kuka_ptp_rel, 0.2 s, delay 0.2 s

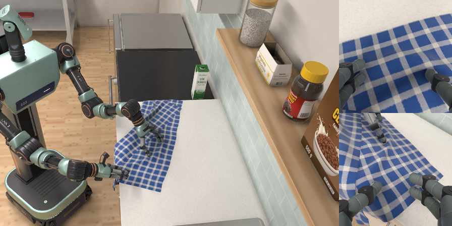R joints 49 -5 65 47 -82 11, 718 -16 958, 36 78 -52, 92 -19 35, 40, tips 0 -29 145, 12 28 147, -12 28 147. L joints 43 -7 83 -12 -90 92, 724 212 929, 60 9 -80, 7 -100 -6, 90, tips 0 54 146, 12 -53 147, -12 -53 147. Torso joints 614. Camera 1348 -702 2194, -38 62 -68, 80 59 9

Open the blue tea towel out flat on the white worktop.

R: PTP_REL {A1 -0.33, A2 -0.05, A3 -1.10, A4 -0.05, A5 1.26, A6 -0.72}
R: GRIP(40.9)
L: GRIP(89.9)
